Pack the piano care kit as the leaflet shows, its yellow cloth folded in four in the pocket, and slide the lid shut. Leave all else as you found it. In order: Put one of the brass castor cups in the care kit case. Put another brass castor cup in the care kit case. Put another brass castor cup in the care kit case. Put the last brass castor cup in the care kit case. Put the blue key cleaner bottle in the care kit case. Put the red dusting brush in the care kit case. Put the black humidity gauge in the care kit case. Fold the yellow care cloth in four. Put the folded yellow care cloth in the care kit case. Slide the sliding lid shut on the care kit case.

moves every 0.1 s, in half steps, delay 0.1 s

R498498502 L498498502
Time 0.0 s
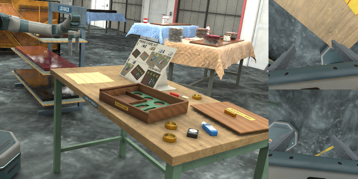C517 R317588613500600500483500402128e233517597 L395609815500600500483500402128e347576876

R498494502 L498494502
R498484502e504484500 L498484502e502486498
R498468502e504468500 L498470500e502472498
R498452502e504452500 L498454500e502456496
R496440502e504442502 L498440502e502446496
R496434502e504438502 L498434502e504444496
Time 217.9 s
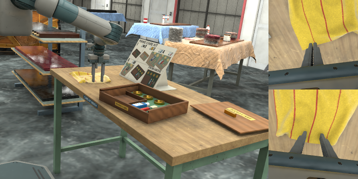C517 R453633720500600500590500543047e475544640 L442623772501600500407501465003e364528793

hold
hold
hold
L493498493500498500540
L485498487502496500540
L476498480502492500540
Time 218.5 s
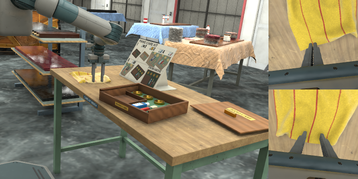C517 R453633720500600500590500543047e475544640 L441623771501600500407501463003e363527794

L470500475500492502512
L464502473500490502500
L461504470500490502500
L464510473500490502500
L472518475500492500500
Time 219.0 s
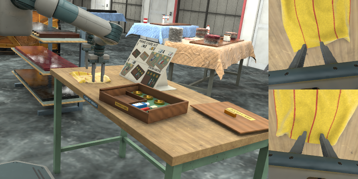C517 R453633720500600500590500543047e475544640 L434623767500600500410500457048e359527795

L483528484
L491534491500498500500
L494532495
L496526498
L500516498
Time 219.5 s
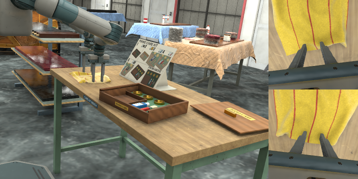C517 R453633720500600500590500543047e475544640 L430629764500600500411500454048e358531795

hold
hold
L498498498
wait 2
L500500498
L500502498
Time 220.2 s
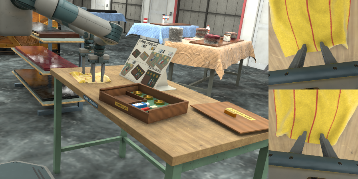C517 R453633720500600500590500543047e475544640 L430632764500600500411500454048e358532795

L500506498
L498506498
L498506498
L500506498
L498506500500500500497
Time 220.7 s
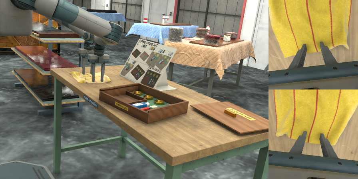C517 R453633720500600500590500543047e475544640 L430633764500600500411500454048e358533795

L496506502500500500490
L495506506
L493506507500500500509
L493504509
L493504507
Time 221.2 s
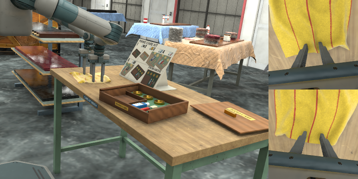C517 R453633720500600500590500543047e475544640 L430633764500600500411500454046e357533795

L493504507
hold
hold
hold
R500504498500500500497 L496504502502500502497
L496504502502500502497
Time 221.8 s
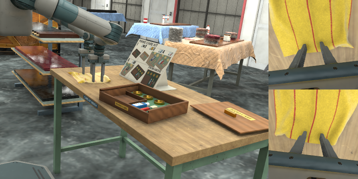C517 R453633720500600500590500543047e475544640 L430633765501600500411500454047e356533795

L496506502502500502497
R500504498500502498497 L496504502500498500497
L496504502500498500497
R498504496500500500497 L496504500500500500497
L496504500500500502497
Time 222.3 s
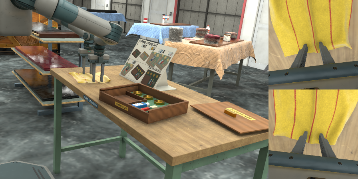C517 R453633720501600500591500542042e475544640 L430633765500600500411500454041e357533795

R500506498500500500497 L496506500500500502497
L498504500500500500497
R500504498500500498497 L496504500500500500497
L496504500500500500497
R500504496502500500497 L496504500500500502497
